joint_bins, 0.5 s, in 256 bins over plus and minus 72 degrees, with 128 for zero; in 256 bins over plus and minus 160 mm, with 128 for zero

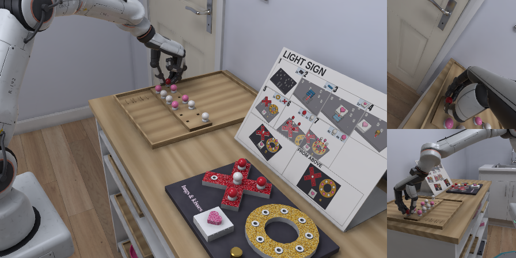R joints -29 32 81 -47 49 46, 731 299 53, 0 0 -100, 99 -17 0, 14, tips 22 47 176, 34 82 178, 8 82 178, -13 58 84, -30 58 75. Torso joints 386. Base. Camera 51 -742 639, 51 67 -54, 79 -61 0

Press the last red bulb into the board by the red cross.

128 127 127 129 130 125 0 127 128 128 128 128 128 128 128 128 128 130 125 127 130 126 128 128 128 128
